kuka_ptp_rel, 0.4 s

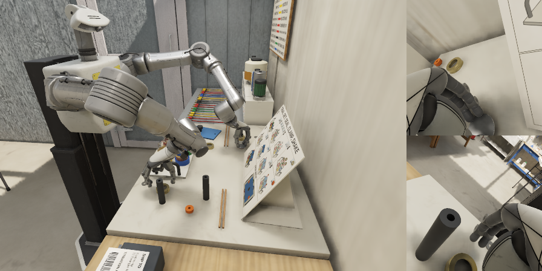R joints 91 58 -118 109 -60 72 40, 387 -233 43, 0 0 -100, -99 -17 0, 70, tips 12 8 134, 25 93 135, 7 94 135, -11 44 71. L joints 96 33 -113 78 -111 66 -65, 700 136 21, 0 0 -100, -76 -64 0, 26, tips 15 -31 134, 26 -72 135, 7 -74 136, -11 -43 66. Torso joints 701. Base. Camera 650 -870 583, -13 88 -46, 99 13 -2

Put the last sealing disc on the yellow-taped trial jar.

R: PTP_REL {A1 0.01, A2 0.03, A3 -0.01, A4 0.08, A5 -0.04, A6 -0.05, A7 0.05}
R: GRIP(69.9)
L: PTP_REL {A1 2.34, A2 1.47, A3 0.67, A4 2.70, A5 1.25, A6 1.67, A7 -0.08}
L: GRIP(10.8)
L: SET_thumb({thumb_x 0.5, thumb_y -5.0, thumb_z -1.7})
L: SET_index({index_x -0.4, index_y 2.3, index_z -0.2})
L: SET_middle({middle_x 0.1, middle_y 2.0, middle_z -1.3})
L: SET_ring({ring_x 0.0, ring_y -1.2, ring_z -2.7})
